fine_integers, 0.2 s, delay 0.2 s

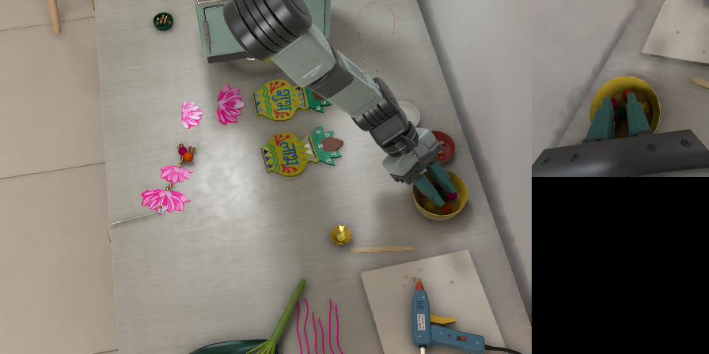R 456 263 31, 50 52 -69, 58 -79 -18, 23. Camera 1156 -126 1335, -52 5 -85, 16 99 -4
45604,26293,3052,-24726,-7105,-9463,2317

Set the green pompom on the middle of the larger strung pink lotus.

45466,26261,2752,-24728,-7105,-9469,2016
